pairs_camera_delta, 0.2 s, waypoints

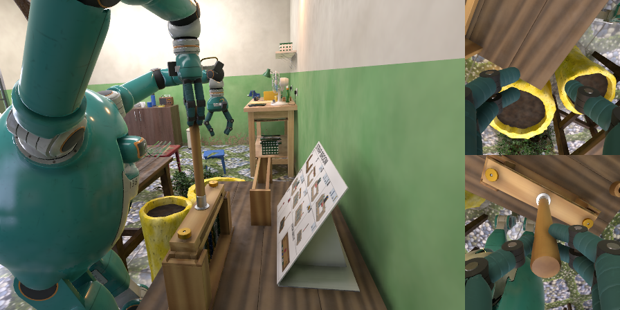R -95 -88 657, 6 96 28, 35 24 -91, 13, tips 0 -15 145, 12 14 146, -12 16 146. L -55 -99 1153, 6 96 27, -93 15 -34, 45, tips 0 32 145, 12 -30 147, -12 -31 147. Base. Camera 504, -6 -96 -28

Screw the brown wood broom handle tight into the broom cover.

R: position x=+0 y=+0 z=+0 rotation rx=+0.0 ry=-0.2 rz=-0.1 grip=+3 thumb thumb_x=+0 thumb_y=-3 thumb_z=+0 index index_x=+0 index_y=+2 index_z=+0 middle middle_x=+0 middle_y=+2 middle_z=+0 | L: position x=+0 y=+0 z=+0 grip=+1 thumb thumb_x=+0 thumb_y=+0 thumb_z=+0 index index_x=+0 index_y=-1 index_z=+0 middle middle_x=+0 middle_y=+0 middle_z=+0 | base forward=+0 left=+0 turn_left=+0.0
